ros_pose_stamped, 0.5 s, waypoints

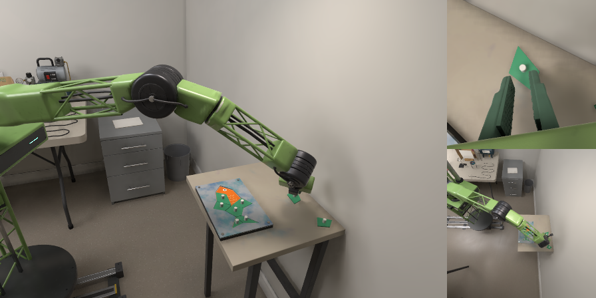R 1200 75 52, 21 59 -78, 94 -34 -1, 22. Base. Camera 932 -793 695, -1 87 -49, 100 5 6
pose: {position: {x: 1.1996, y: 0.0747, z: 0.0518}, orientation: {x: -0.772, y: -0.541, z: -0.272, w: 0.194}}
gripper: {position: 0.0218}
base: {forward: 0.0000, left: 0.0000, turn_left: 0.000}

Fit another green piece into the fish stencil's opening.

pose: {position: {x: 1.2128, y: 0.1071, z: 0.0096}, orientation: {x: -0.772, y: -0.540, z: -0.274, w: 0.193}}
